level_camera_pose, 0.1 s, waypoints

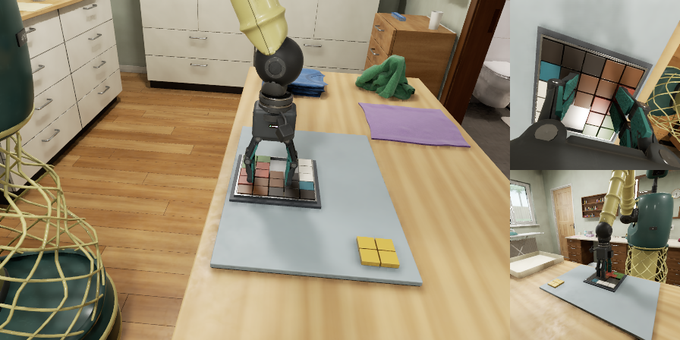R 52 427 686, 0 100 0, -100 0 7, 66. Camera 1292, 3 53 85, 100 -5 0
R513607422500600500400500507066

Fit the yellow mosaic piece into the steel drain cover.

R516603418500600499400500507066
